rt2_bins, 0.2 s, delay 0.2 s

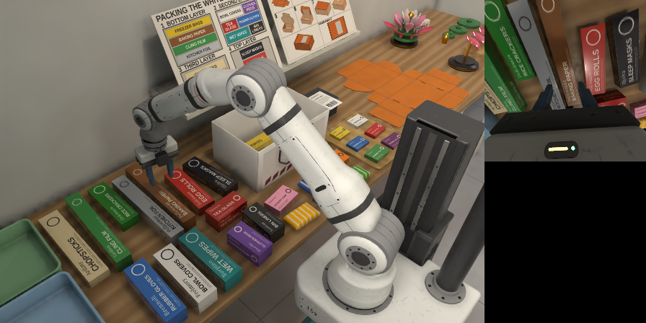R 188 -601 136, -1 1 -100, -98 18 1, 50. Base. Camera 657 221 986, -53 -54 -65, -72 70 0

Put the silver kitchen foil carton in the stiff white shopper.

0 137 127 124 129 127 135 140 128 128 128
